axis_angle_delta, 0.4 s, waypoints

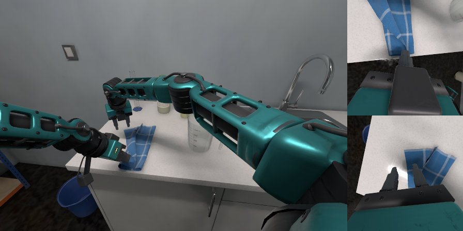R 684 -199 72, 30 -6 -95, -20 -98 0, 40. L 486 -136 65, 15 -52 -84, -84 -51 17, 0. Camera 111 -56 439, 68 -53 -51, -62 -79 0

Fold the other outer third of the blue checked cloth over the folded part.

right position: 0.4 -0.4 -0.5; rotation: -0.20 -0.94 -0.29 0.4
left position: 0.3 -0.2 -0.4; rotation: -0.65 -0.76 0.01 0.9
